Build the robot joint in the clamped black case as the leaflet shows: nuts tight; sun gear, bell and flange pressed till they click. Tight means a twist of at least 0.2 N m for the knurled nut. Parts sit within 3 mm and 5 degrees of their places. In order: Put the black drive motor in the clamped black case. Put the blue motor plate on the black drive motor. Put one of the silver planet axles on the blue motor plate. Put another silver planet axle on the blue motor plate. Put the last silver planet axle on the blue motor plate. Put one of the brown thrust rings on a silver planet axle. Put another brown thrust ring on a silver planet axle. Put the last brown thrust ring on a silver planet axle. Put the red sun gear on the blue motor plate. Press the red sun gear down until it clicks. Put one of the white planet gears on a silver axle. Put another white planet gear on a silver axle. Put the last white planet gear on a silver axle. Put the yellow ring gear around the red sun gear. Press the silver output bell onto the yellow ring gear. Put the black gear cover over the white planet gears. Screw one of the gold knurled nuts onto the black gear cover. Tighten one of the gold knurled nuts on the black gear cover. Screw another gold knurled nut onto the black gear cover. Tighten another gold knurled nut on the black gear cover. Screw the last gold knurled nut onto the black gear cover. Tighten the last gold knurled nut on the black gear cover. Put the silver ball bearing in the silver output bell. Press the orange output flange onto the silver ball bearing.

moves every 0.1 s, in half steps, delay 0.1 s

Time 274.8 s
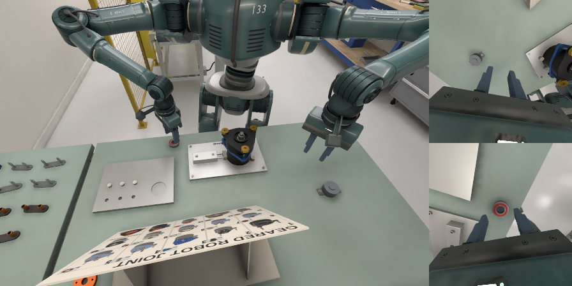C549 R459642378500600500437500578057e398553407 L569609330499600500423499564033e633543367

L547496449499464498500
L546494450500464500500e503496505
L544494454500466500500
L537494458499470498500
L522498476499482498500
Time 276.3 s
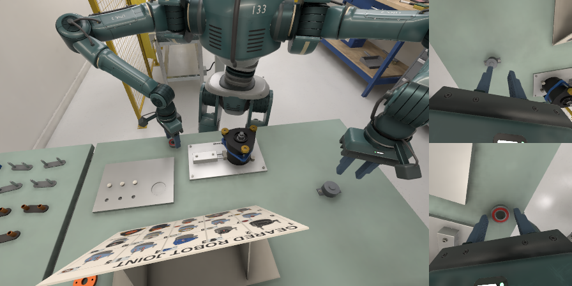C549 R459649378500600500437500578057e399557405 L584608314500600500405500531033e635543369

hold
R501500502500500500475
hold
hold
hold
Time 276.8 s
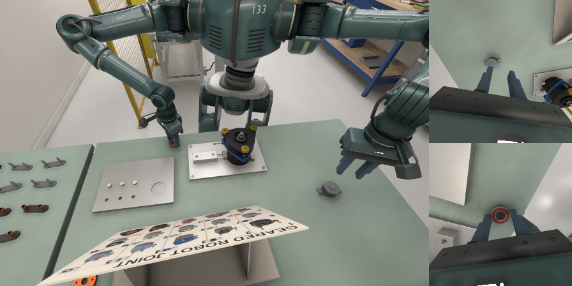C549 R459650378500600500437500578042e399558405 L584608315500600500405500531033e635543369

hold
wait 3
R500486500
R504468499
R524448493
R546436486
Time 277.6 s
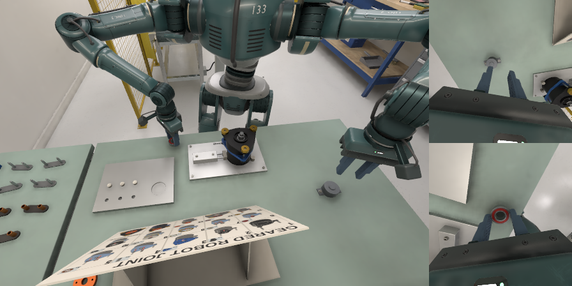C549 R459647378500600500437500578041e399556406 L583608314500600500405500531033e635543369

R563430482e534466453
R570430482e544462447
R573430483e545460448
R574428481e547460452
R573430480e554460454
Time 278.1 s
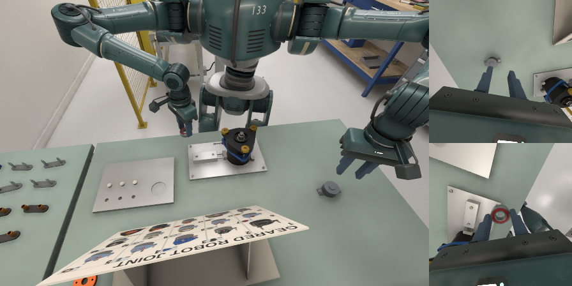C549 R475628374499600500437500578041e408547394 L584608314500600500405500531033e635543369

R573436480
R580446480
R585462479
R591480475
R596492474
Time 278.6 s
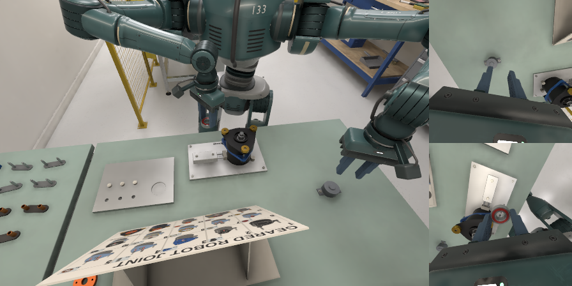C549 R496613368499600500437499578041e425539381 L583608315500600500405500531033e635543369

R600498474
R594502475499500498500
R567510481
R537520490
R514516496
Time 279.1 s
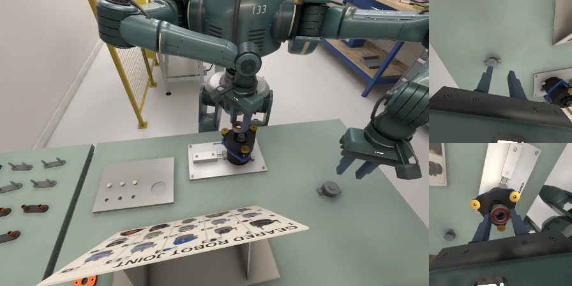C549 R521613362499600501437499578041e448540371 L584608314500600500405500531033e635543369

hold
R499500498
hold
hold
R497504499
R497508499
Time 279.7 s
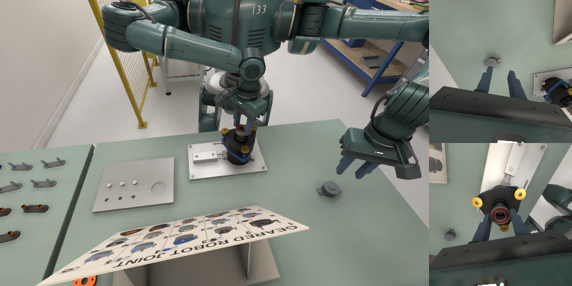C549 R522615361500600500437500578041e450542370 L584608314500600500405500531033e635543369

R499510498
R500512500
R500514500
R500514500
R500514500
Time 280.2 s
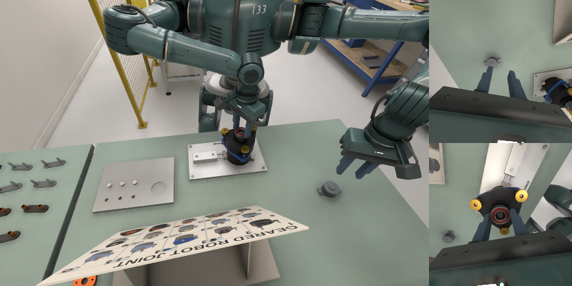C549 R522618361500600500437500578041e450543370 L584608315500600500405500531033e635543369

R500514500
R498516501
R500514500
R500512500
R497512499e504498499
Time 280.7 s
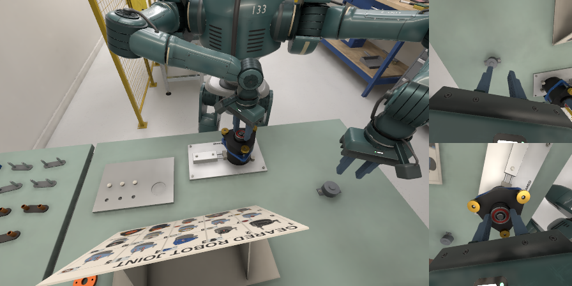C549 R522621361500600500437500578041e450545370 L584608315500600500405500531033e635543369

hold
hold
hold
R500502500500500500510
R500502500500500500509
